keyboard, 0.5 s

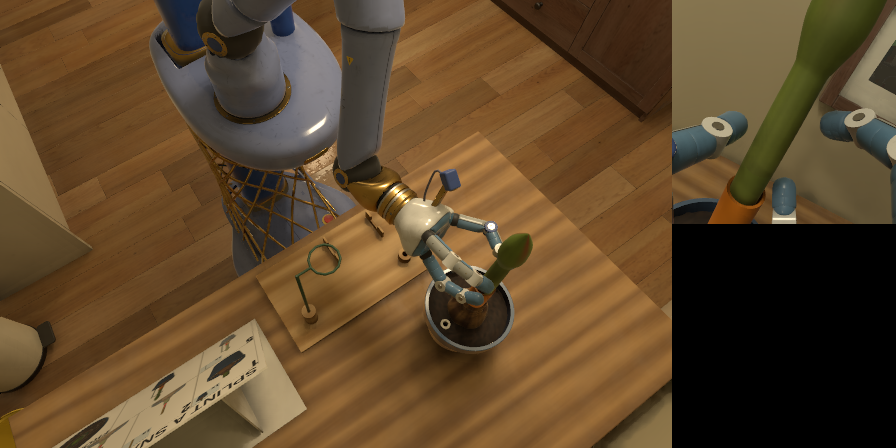R 173 576 191, 68 -2 -73, -73 7 -68, 55, tips 0 -36 147, 31 18 146, -31 18 147. Base. Camera 843, -5 90 44, 100 5 0

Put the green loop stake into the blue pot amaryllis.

> a9 r3 w9
